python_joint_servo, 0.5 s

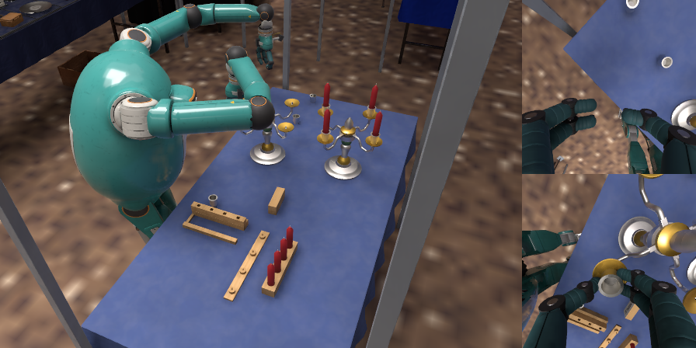R joints 90 33 -66 110 -90 96 -79, 347 6 986, 0 0 -100, 100 -10 0, 19, tips 0 -18 144, 12 19 146, -12 18 146. L joints 76 65 -60 70 -91 92 -63, 546 389 966, 0 0 -100, 12 -99 0, 30, tips 0 24 129, 12 -23 130, -12 -23 130. Torso joints 487. Base. Camera 98 -1309 1883, 18 73 -66, 97 -25 -2
right.servo_j([1.576, 0.574, -1.161, 1.923, -1.570, 1.670, -1.384])
right.gripper.move(0.019)
right.move_thumb(0.000, -0.018, 0.144)
right.move_index(0.012, 0.019, 0.146)
right.move_middle(-0.012, 0.018, 0.146)
left.servo_j([1.323, 1.139, -1.055, 1.213, -1.596, 1.602, -1.096])
left.gripper.move(0.030)
left.move_thumb(0.000, 0.024, 0.129)
left.move_index(0.012, -0.023, 0.130)
left.move_middle(-0.012, -0.023, 0.130)
torso.move(0.487)
base.move(0.000, 0.000, 0.000)

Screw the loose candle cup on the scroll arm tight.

right.servo_j([1.583, 0.562, -1.163, 1.909, -1.567, 1.671, -0.306])
right.gripper.move(0.004)
right.move_thumb(0.000, 0.011, 0.128)
right.move_index(0.012, -0.007, 0.135)
right.move_middle(-0.012, -0.006, 0.136)
left.servo_j([1.323, 1.140, -1.055, 1.214, -1.596, 1.602, -1.095])
